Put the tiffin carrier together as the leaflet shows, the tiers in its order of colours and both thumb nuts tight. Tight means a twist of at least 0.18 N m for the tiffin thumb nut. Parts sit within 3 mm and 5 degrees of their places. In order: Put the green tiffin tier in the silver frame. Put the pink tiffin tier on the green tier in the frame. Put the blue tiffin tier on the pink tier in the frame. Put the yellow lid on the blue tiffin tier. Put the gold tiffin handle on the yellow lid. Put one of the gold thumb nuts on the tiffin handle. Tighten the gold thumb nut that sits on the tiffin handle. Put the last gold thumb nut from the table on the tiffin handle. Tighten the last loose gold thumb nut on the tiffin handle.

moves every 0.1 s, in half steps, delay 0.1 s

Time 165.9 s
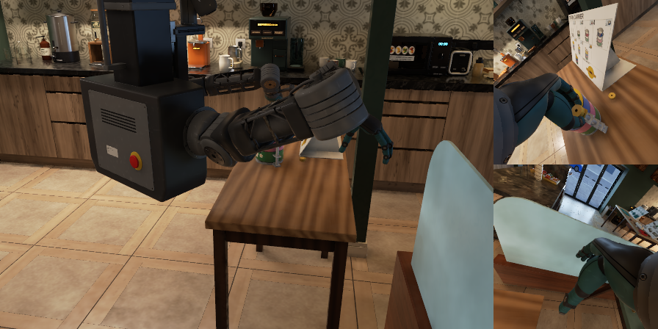C522 R579594510505599514590501457096t515488623i521606624m504606625r487607622e536540424 L533613651500600501466501406022t516473624i524436626m506436626r490459566e434580633

L496502499498588502500t500489497i499506498m500506497
L496500499500608500500t500489497i499507498m500507497r500500497e430512530
L496500499500610500500t499490498m500507498r500500497
L496500499498606500500e462500514
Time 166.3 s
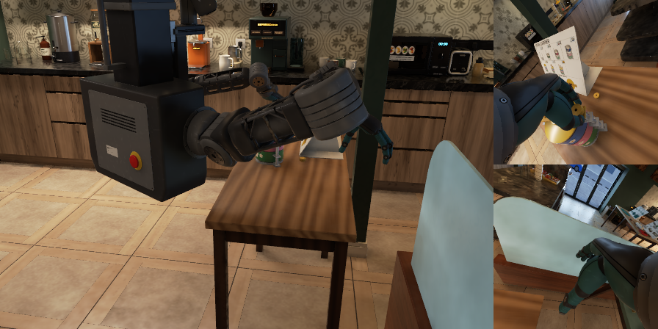C522 R579594510505599514590501457096t515488623i521606624m504606625r487607622e536540424 L532614651499600501412500452021t516471624i524436625m506436625r490459561e423582638

L498500502498602500500t498491498r500500497
L497500503498598500500
L499500504498596500500r500499497
L499498504498596500500
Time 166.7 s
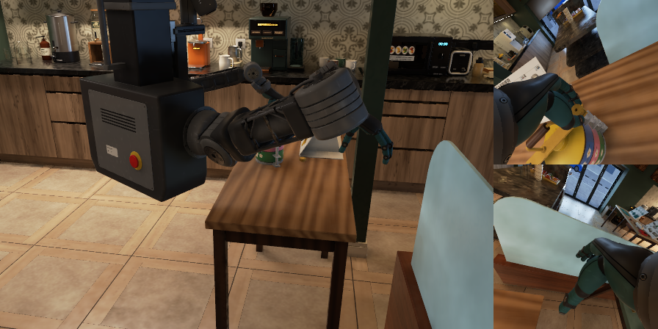C522 R579594510505599514590501457096t515488623i521606624m504606625r487607622e536540424 L532613651500600500400500510020t516471624i524436625m506436626r490459559e423584638

L500498502498592500500
L500498502500586500500r500499498
L500498502500572500500e578464460
L500498502500542500500
